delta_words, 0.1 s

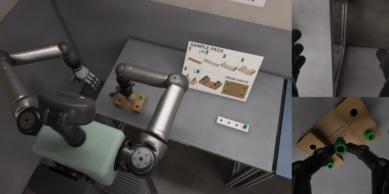R -181 1240 682, -7 99 11, -54 -13 83, 14, tips 0 -16 144, 23 78 145, 0 15 146, -23 89 140. L -425 1226 777, 14 99 -6, -90 15 40, 116, tips 0 67 145, 23 -66 147, 0 -66 146, -23 -66 146. Base. Camera 1348, -5 88 48, 100 5 0

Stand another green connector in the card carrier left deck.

R left 36 down 9 away 9 tipaway 1 ccw 2 tipleft 1 close 14t500514495i500500500m500480491r500501500 L right 0 open 1t500500501i500499500m500500500r500500500 B500500500
